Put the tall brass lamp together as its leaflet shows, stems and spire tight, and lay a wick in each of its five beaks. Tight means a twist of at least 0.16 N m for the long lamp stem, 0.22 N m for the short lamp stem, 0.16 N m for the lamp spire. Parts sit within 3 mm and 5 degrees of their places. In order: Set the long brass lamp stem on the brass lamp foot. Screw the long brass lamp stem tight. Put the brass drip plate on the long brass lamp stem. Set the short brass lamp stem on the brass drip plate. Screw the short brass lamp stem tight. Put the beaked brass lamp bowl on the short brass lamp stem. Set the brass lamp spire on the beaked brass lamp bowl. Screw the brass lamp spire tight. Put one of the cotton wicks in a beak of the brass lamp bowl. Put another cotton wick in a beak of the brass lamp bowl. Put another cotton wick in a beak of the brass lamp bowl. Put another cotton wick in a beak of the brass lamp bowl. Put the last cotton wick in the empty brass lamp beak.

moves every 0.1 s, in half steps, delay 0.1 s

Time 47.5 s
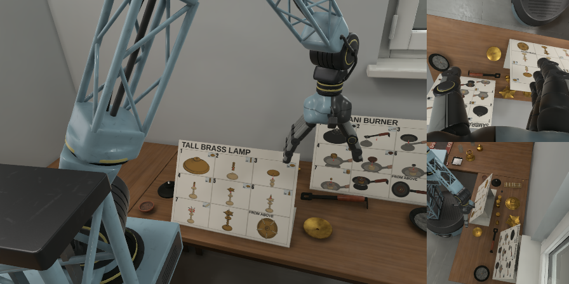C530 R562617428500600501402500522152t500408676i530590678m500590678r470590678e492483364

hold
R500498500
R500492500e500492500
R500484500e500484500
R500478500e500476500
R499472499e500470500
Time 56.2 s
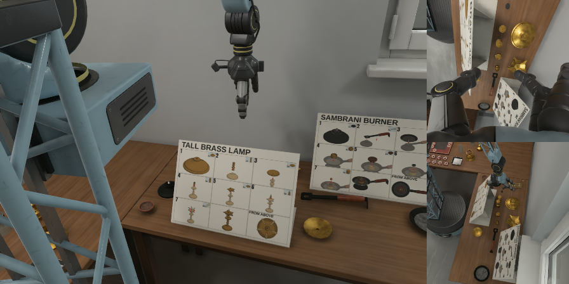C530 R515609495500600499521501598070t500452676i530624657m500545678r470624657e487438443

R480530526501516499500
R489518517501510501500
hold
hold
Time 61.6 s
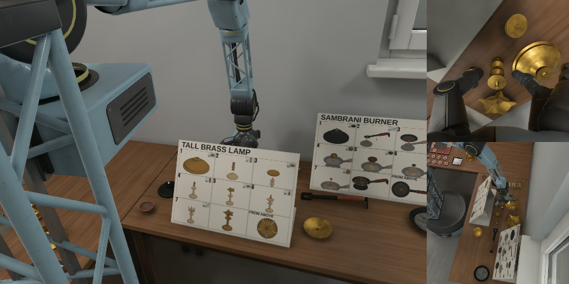C530 R516680505501600500459500591060t500457675i530624657m500541678r470624657e499506459

hold
hold
R501500499t500503500m500496500
R504498499t500505500m500495500
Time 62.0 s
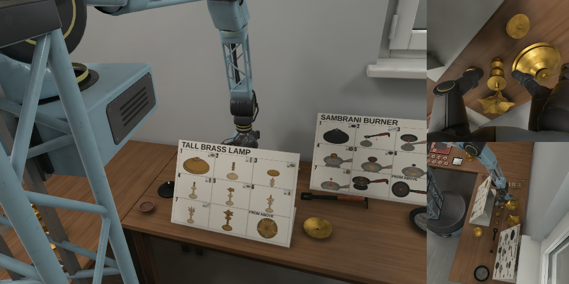C530 R516681505501600500457500590060t500457675i530624657m500540678r470624657e499506459

Rm500495500
Rt500505500m500495500
Rt500504500m500495500
Rt500504500m500495500
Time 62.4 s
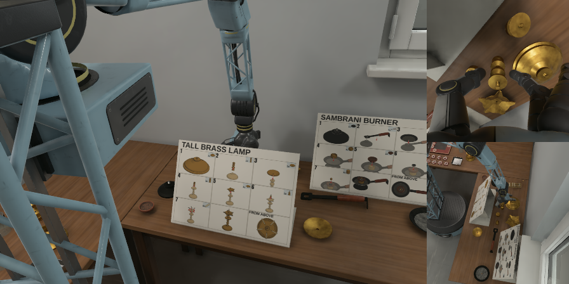C530 R517681505501600501457500590049t500463676i530624657m500534678r470624657e499506459

Rt500504500m500495500
Rt500504500m500495500
Rt500504500m500495500
Rt500504500m500495500
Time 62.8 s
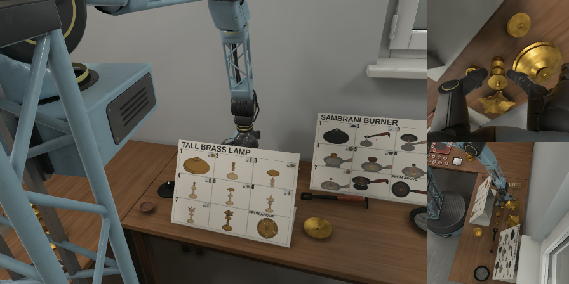C530 R517681505501600500457500590038t500467676i530624657m500528678r470624657e499506459

Rt500504500m500495500
Rt500504500m500495500
Rt500504500m500499500
Rt500504500
Rt500504499i500499501m500491497r500499501
Rt500513496i500495505m500475491r500495505
R500498500t500522491i500493506m500463482r500493506
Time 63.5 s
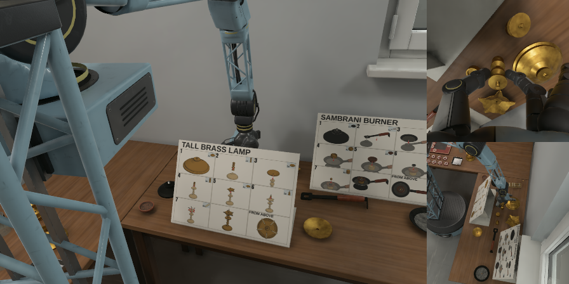C530 R517681505501600501457500590028t500473676i530624657m500524678r470624657e499506459

R499492499t500525490i500493506m500461480r500493506
R499484499t500526489i500492506m500461480r500492506
R499466501500498500500i500492506r500492506
R499450504500496500500i500492506r500492506
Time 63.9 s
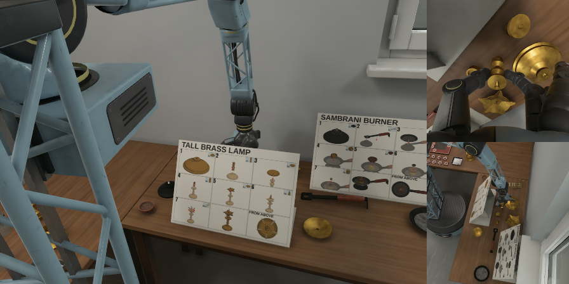C530 R516680505501600500457500590025t500474675i530616664m500522678r470616664e499505459

R496436513500490500500i500492505r500492505
R492434520499482501500i500493504r500493504
R490440527499474501500
R492454528500470500500i500494503r500494503
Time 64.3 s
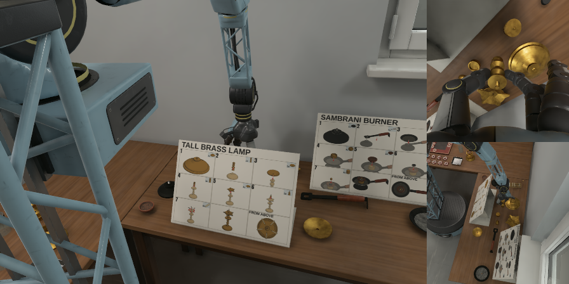C530 R515668507501600500451500587025t500474675i530606671m500522678r470606671e499495458

R492470525500468500500i500494503r500494503
R489484526500468500500
R490494524500468500500i500495502r500495502
R490498524500466500500
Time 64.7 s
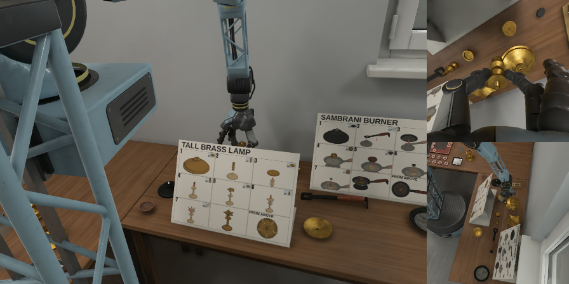C530 R513662513501600501432500573025t500474675i530599674m500522678r470599674e499491458

R490498524500466500500i500496502r500496502
R493496524500466500500
R493496524500466500500
R493496524500466500500
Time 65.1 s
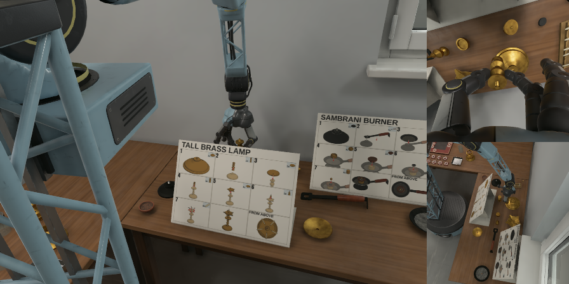C530 R512662518501600500416500554025t500474675i530595676m500522678r470595676e500494458

R492498523500468500500
R493496524500468500500
R493496524500466500500
R493496524501466501500
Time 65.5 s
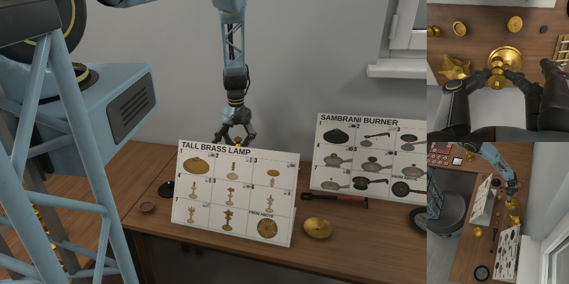C530 R510662523501600500405501532025t500474675i530594677m500522678r470594677e501498457

R492498523501466501500
R492496525501466499500
R492496525501466499500
R490496524500468500500
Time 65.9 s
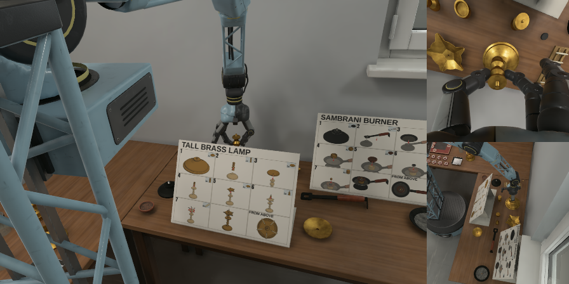C530 R508662528500600501400500506025t500474675i530594677m500522678r470594677e502501457

R493498518500470500500
R493496518500474500500
R494496511500482500500
R496494507500490500500
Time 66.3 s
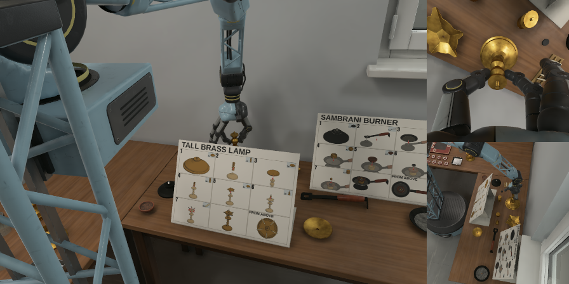C530 R507662532500600500401500484025t500474675i530594677m500522678r470594677e502505457

R499496501501494499500
hold
R499496499500500500500
hold
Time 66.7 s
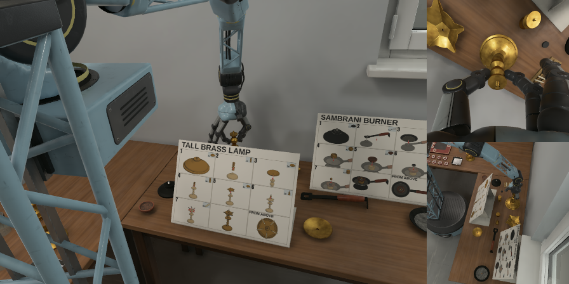C530 R506662533501600501402501478025t500474675i530594677m500522678r470594677e502505458

hold
hold
R500500500
R499504501
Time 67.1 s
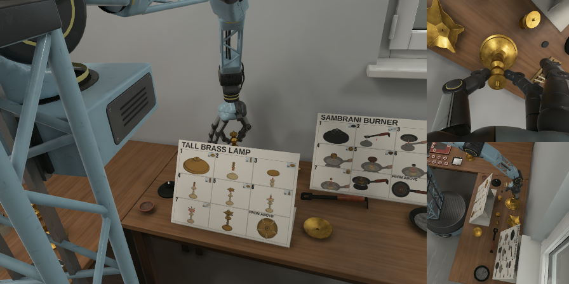C530 R506662533500600500402500479025t500474675i530594677m500522678r470594677e502505458

R497506500
R497508500
R497510500
R497510500
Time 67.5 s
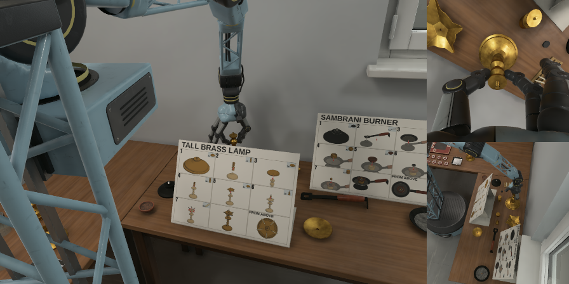C530 R506664534500600500402500479025t500474675i530594677m500522678r470594677e501507458

R497506500
R497502500
hold
R500498500
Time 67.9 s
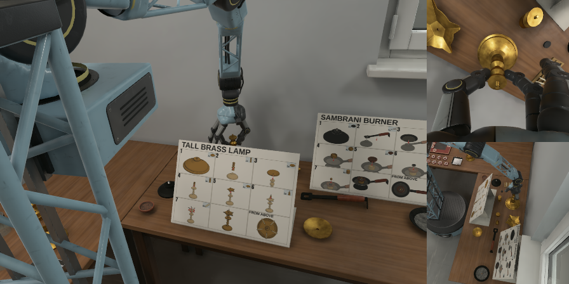C530 R505666534500600500402500479025t500474675i530594677m500522678r470594677e501509458

hold
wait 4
R500498500
hold
R500500500
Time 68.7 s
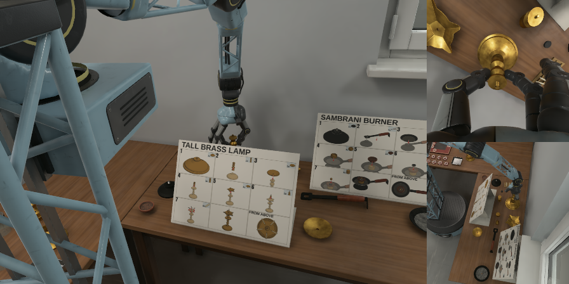C530 R505667534500600500402500479025t500474675i530594677m500522678r470594677e501509458

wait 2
R500500500
R500502500
hold
R500496500
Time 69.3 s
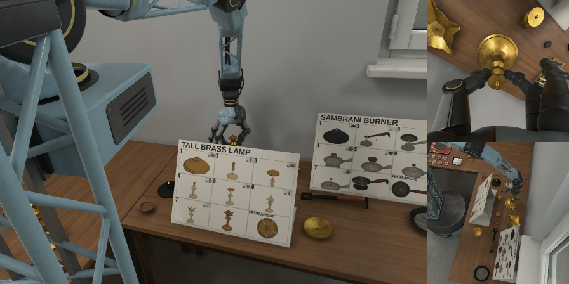C530 R505667534500600500402500479025t500474675i530594677m500522678r470594677e501510458

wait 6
R499498501
R499500501
R500502500
hold
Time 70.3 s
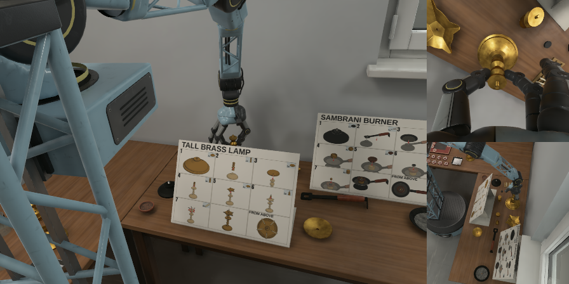C530 R505667534500600500402500479025t500474675i530594677m500522678r470594677e501510458

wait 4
R499500499
hold
hold
R500498500
hold
R500496500
R500494497
hold
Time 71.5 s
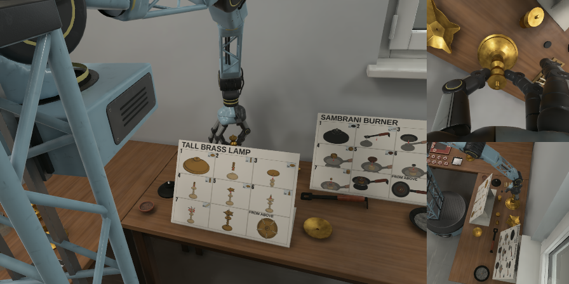C530 R505667534500600500402500479025t500474675i530594677m500522678r470594677e501510458

R499494499
R497492500t500526489m500462481
R499494501
R500496500
R500500500
R500502500
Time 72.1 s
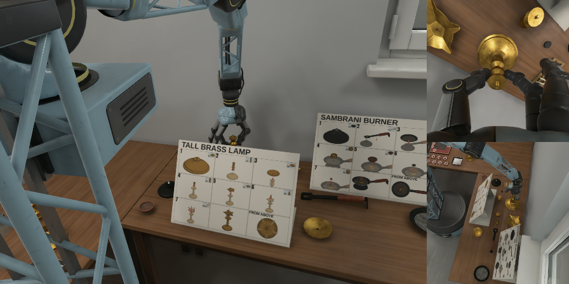C530 R505667534500600500402500479025t500474675i530594677m500522678r470594677e501510458

R500504500
R497504500
R497500500
R499500504
R497498503
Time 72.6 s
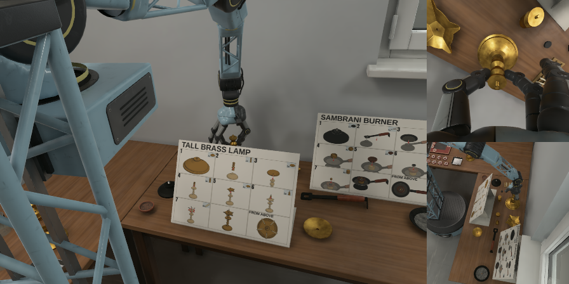C530 R505667534500600500402500479025t500474675i530594677m500522678r470594677e501510458

R499496501
R500496503
R500498503
R500500503
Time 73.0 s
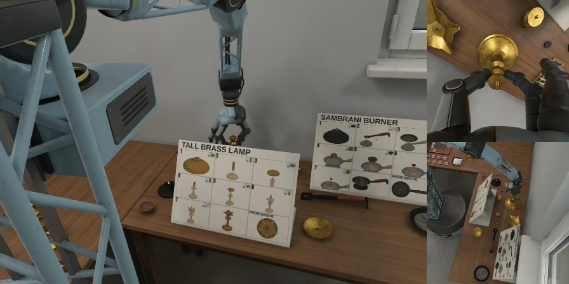C530 R505667534500600500402500479025t500474675i530594677m500522678r470594677e501510458

R501500501
R501502501
hold
R503498503
R503498500
hold
R501500499
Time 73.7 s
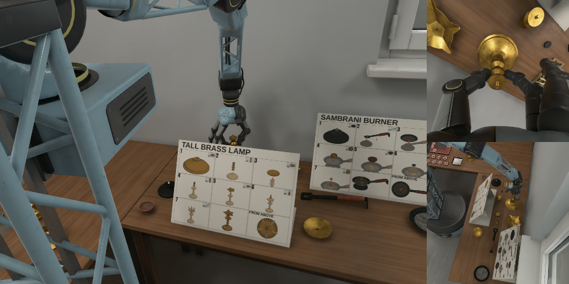C530 R506667534500600500402500479025t500474675i530594677m500522678r470594677e501510458

R501502499
hold
R503500500
R506498497
R504498496
hold
R503496497
hold
R501498499
R501500499
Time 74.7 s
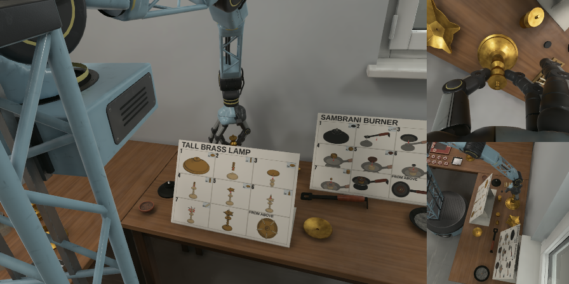C530 R506667534500600501402500479025t500474675i530594677m500522678r470594677e501510458

R500502500
R501502499
R503500497
R500498494
R500498497
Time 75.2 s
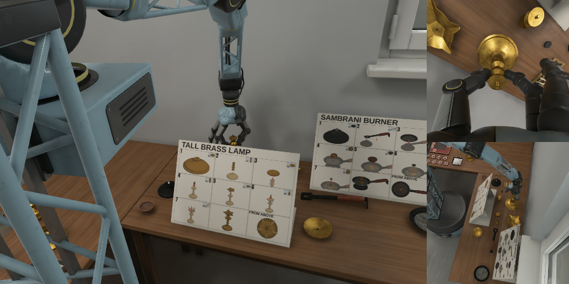C530 R506667534500600501402500479025t500474675i530594677m500522678r470594677e501510458

R500500500
hold
R500502500
hold
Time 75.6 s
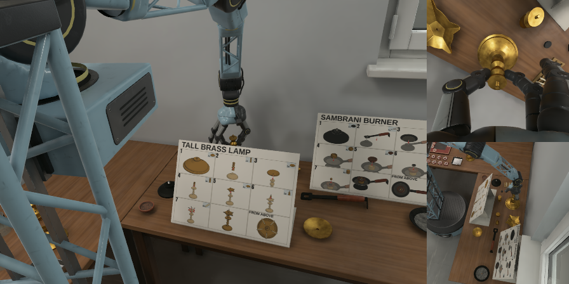C530 R506667534500600500402500479025t500474675i530594677m500522678r470594677e501510458

R499502499
R496500499
hold
R494498497
R494496500
R497496503
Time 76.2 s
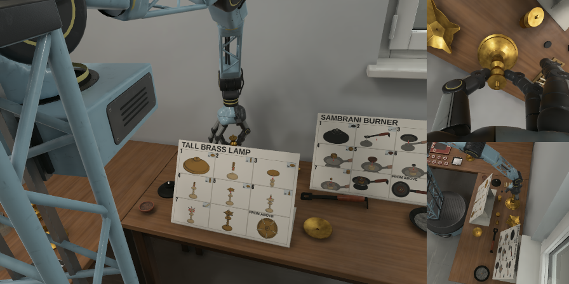C530 R505667534500600501402500479025t500474675i530594677m500522678r470594677e501509458

R497498503
R497500503
R499500501
R499502501
R497500503
R496498504
R497498503
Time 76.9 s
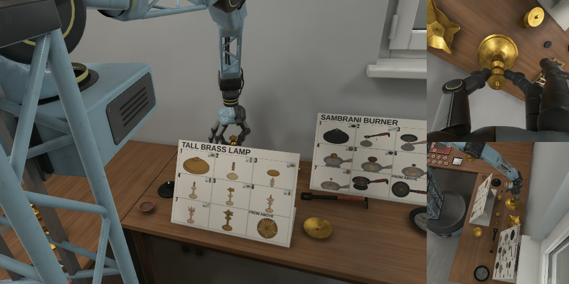C530 R505667534500600500402500479025t500474675i530594677m500522678r470594677e500510458

R499498501
R499500501
hold
R500502500
R499500501
R499498504
R500498506
R500496506
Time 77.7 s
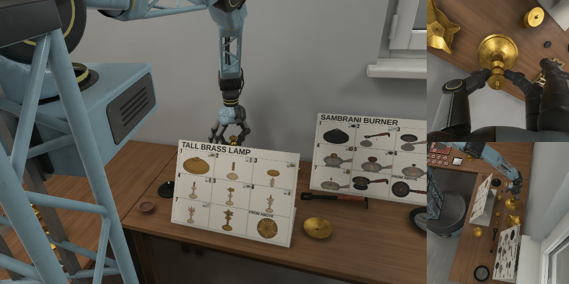C530 R505667534500600500402500479025t500474675i530594677m500522678r470594677e500510458

R500494503
R501496501
R501498501
R501500501
hold
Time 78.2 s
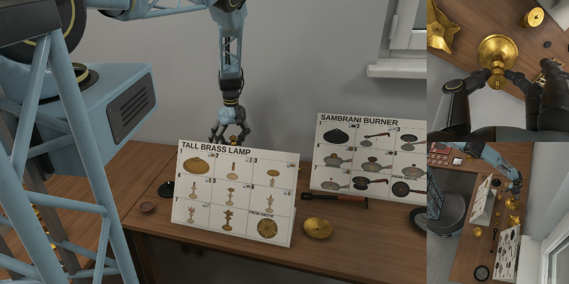C530 R505667534500600500402500479025t500474675i530594677m500522678r470594677e501510458

R501502501
hold
R500500500
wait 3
R503498500
hold
R506496500
R506494500
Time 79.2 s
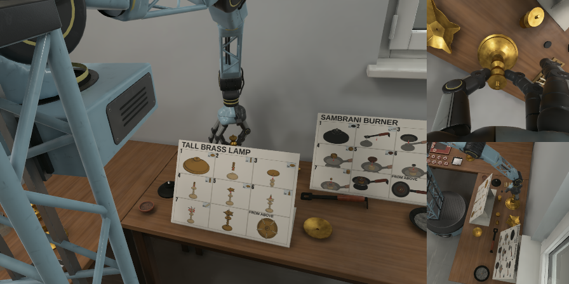C530 R506667534500600500402500479025t500474675i530594677m500522678r470594677e501510458

R503494497
R501496499
R501500499
R501502499
hold
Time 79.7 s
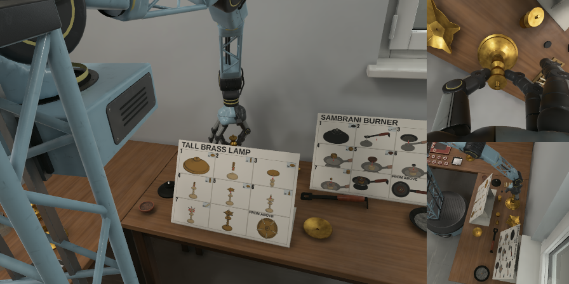C530 R506667534500600501402500479025t500474675i530594677m500522678r470594677e501510458

R501504499
R501502496
R501500496
R501500499
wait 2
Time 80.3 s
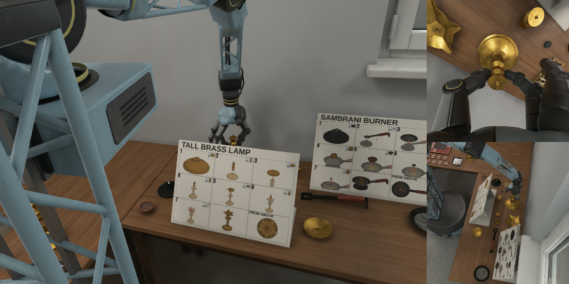C530 R506667534500600501402500479025t500474675i530594677m500522678r470594677e501510458

hold
R500500497
R499498496
R500498497
hold
R500500500
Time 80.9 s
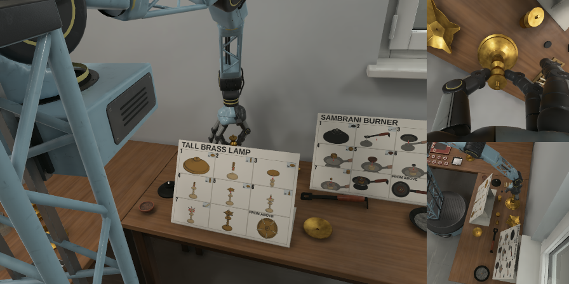C530 R506667534500600501402500479025t500474675i530594677m500522678r470594677e501510458

R500502500
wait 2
R499500499
R497498500
hold
R497496500
hold
R499496501
R499492501
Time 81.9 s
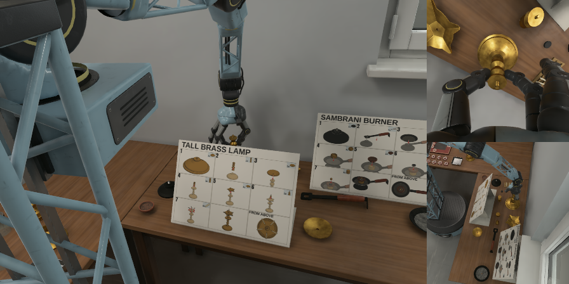C530 R505667534500600500402500479025t500474675i530594677m500522678r470594677e501510458

R497494500
R499496499
R500500500
R500502500
R500504500
hold
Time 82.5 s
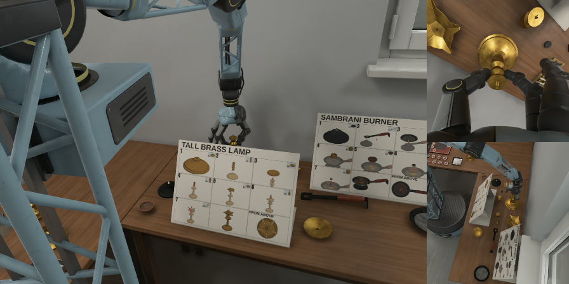C530 R505667534500600500402500479025t500474675i530594677m500522678r470594677e500510458

R497500500
R500498500
hold
R499496501
R500496500
hold
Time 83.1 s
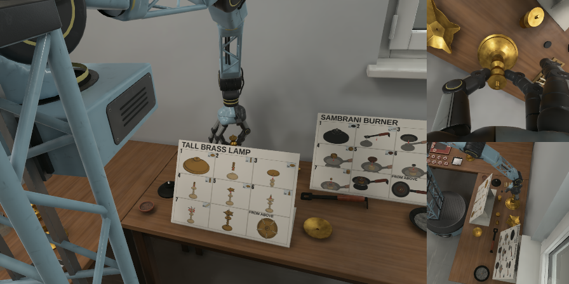C530 R505667534500600500402500479025t500474675i530594677m500522678r470594677e500510458

R500492500
R500494500
R500498500
R500500500
R500502500
R500504500
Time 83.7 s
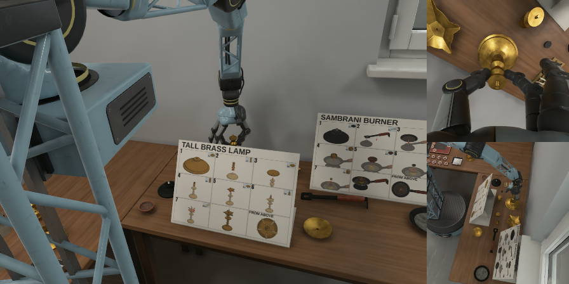C530 R506667534500600500402500479025t500474675i530594677m500522678r470594677e501510458

hold
R499500499
R500498500
Rm500462482
R499496499
hold
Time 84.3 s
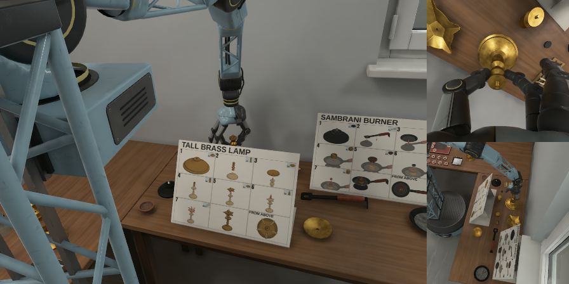C530 R505667534500600500402500479025t500474675i530594677m500522678r470594677e500510458

hold
R499494499
hold
R497496500
R499498501
R500500500
R500502500
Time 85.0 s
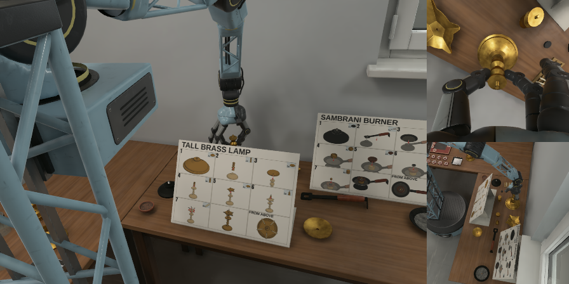C530 R505667534500600500402500479025t500474675i530594677m500522678r470594677e500510458

R500504500
hold
R497502500
R497500500
R499500501
R499498501
